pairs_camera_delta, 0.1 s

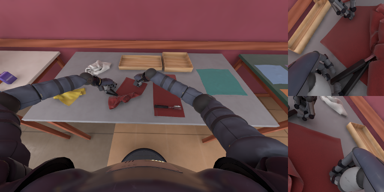R -43 -83 761, -4 54 84, -63 -67 40, 0, tips 15 43 123, 21 51 126, 4 49 125, -12 47 122, -28 49 109. L -251 -42 749, 0 58 81, -64 62 -45, 11, tips 17 -28 106, 18 -66 108, 6 -43 74, -10 -40 66, -22 -39 60. Base. Head 0 54. Camera 585, 0 -58 -81

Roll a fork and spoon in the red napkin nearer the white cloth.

R: position x=+0 y=+0 z=+1 rotation rx=-0.1 ry=+0.0 rz=+0.0 thumb thumb_x=+2 thumb_y=+8 thumb_z=-3 index index_x=-1 index_y=-6 index_z=-2 middle middle_x=+0 middle_y=-2 middle_z=-1 ring ring_x=+0 ring_y=+0 ring_z=+0 little little_x=+0 little_y=+0 little_z=+0 | L: position x=+0 y=+3 z=+4 rotation rx=-0.1 ry=+0.1 rz=+0.0 grip=-1 thumb thumb_x=+1 thumb_y=-1 thumb_z=+1 index index_x=+0 index_y=+0 index_z=+0 middle middle_x=+0 middle_y=+0 middle_z=+0 ring ring_x=+0 ring_y=+0 ring_z=+0 little little_x=+0 little_y=+0 little_z=+0 | base forward=+0 left=+0 turn_left=+0.0
